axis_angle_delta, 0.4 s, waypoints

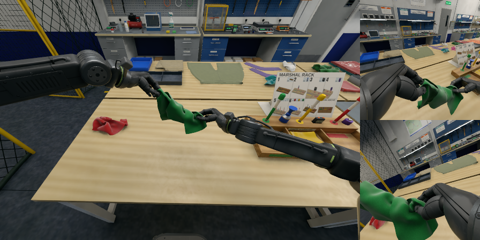R 539 -80 243, 17 90 -41, 98 -19 0, 0, tips 14 40 102, 19 50 105, 4 47 105, -11 43 102, -24 44 92. L 540 81 366, -9 -64 -76, -99 15 0, 0, tips 14 -37 103, 18 -47 105, 3 -47 104, -11 -43 102, -23 -45 92. Base. Head 0 45. Camera 135 0 636, 71 0 -71, 0 -100 0

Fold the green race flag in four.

right position: 0.0 0.0 0.0; gripper: 0.0; thumb: 0.1 1.2 -0.5; index: -0.2 -1.1 -0.4; middle: 0.0 -0.5 -0.3; ring: 0.0 0.0 0.0; little: 0.0 0.0 0.0
left position: 0.3 -4.1 6.5; rotation: -0.54 0.03 0.84 8.2; thumb: 0.1 -0.6 -0.2; index: -0.1 0.4 -0.1; middle: 0.0 0.0 0.0; little: 0.0 -0.1 0.0
base: 0.0 0.0 0.0
